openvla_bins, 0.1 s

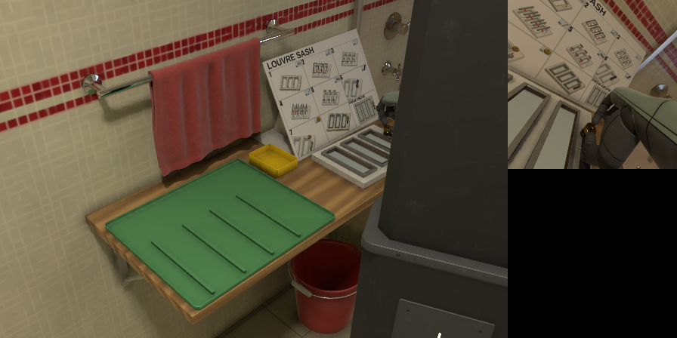R 414 -125 1629, -5 73 69, -44 -63 64, 10, tips 23 36 129, 24 75 131, 8 54 76, -14 51 67. Base. Camera 832, 0 -84 -55

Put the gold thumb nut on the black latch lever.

128 128 128 128 128 128 30 128 127 128 128 128 128 128 128 128 128 128 128 128 128 128
